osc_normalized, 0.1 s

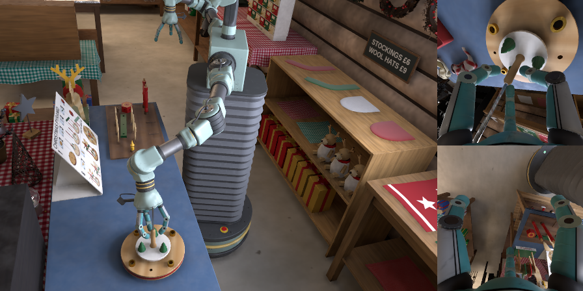R 334 -388 340, 0 0 -100, 0 100 0, 142, tips 0 -82 147, 71 41 147, -71 41 147. L 249 838 119, -19 38 -90, 42 -80 -43, 39, tips 0 27 146, 24 -14 147, -23 -14 146. Base. Camera 124 1620 1066, -6 -81 -59, -99 0 10

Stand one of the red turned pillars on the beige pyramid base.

[0.000, 0.000, 0.000, 0.000, 0.000, 0.000, -1.00, 0.000, 0.000, 0.000, 0.000, 0.000, 0.000, 0.000, 0.000, 0.000, 0.005, -0.010, 0.023, 0.000, 0.000, 0.000, 0.44, 0.000, 0.000, 0.000, 0.000, 0.000, 0.000, 0.000, 0.000, 0.000, 0.000, 0.000, 0.000]
